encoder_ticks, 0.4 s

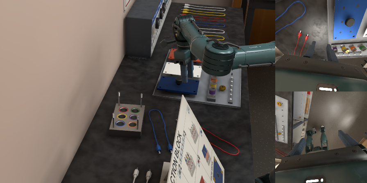R joints 107 40 -70 106 -67 115 -107, 382 -165 327, 0 0 -100, 0 -100 0, 110. L joints 55 98 -56 108 100 -95 48, 305 482 131, -13 -8 -99, 60 -80 -2, 37. Torso joints 406. Base. Camera -882 1143 889, 79 -31 -52, -35 -94 2
3267,2508,1249,3250,1285,3358,828,110,2676,3161,1411,3275,3186,970,2598,37,406,0,0,2048

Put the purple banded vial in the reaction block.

3267,2508,1250,3251,1285,3358,828,110,2671,3108,1436,3394,3226,996,2965,37,406,0,0,2048
